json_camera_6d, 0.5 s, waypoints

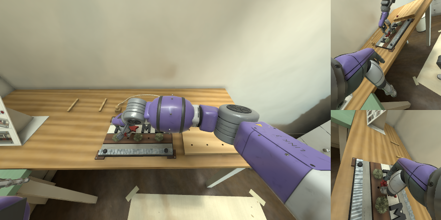R -190 108 523, 0 69 73, -85 -38 36, 12, tips 15 28 124, 15 64 125, 6 45 63, -10 43 56. L -458 248 305, 0 69 73, -50 63 -59, 66, tips 15 8 124, 15 -101 125, 6 -44 74, -10 -40 66. Base. Head 0 47. Camera 500, 0 -69 -73
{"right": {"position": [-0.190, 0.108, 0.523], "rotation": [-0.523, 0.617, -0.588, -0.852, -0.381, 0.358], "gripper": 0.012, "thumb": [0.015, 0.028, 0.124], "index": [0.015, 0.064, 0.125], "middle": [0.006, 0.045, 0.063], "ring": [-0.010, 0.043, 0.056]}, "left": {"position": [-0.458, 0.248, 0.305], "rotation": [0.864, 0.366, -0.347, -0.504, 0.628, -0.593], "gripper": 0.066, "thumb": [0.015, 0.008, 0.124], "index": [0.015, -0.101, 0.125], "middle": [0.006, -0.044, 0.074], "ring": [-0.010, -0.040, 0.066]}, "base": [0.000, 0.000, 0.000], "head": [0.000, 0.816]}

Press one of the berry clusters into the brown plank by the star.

{"right": {"position": [-0.190, 0.111, 0.526], "rotation": [-0.523, 0.617, -0.588, -0.852, -0.382, 0.357], "gripper": 0.000, "thumb": [0.017, 0.045, 0.119], "index": [0.017, 0.048, 0.120], "middle": [0.006, 0.045, 0.063], "ring": [-0.010, 0.043, 0.056]}, "left": {"position": [-0.458, 0.248, 0.305], "rotation": [0.864, 0.366, -0.347, -0.504, 0.628, -0.593], "gripper": 0.066, "thumb": [0.015, 0.008, 0.124], "index": [0.015, -0.102, 0.125], "middle": [0.006, -0.044, 0.074], "ring": [-0.010, -0.040, 0.066]}, "base": [0.000, 0.000, 0.000], "head": [0.000, 0.817]}
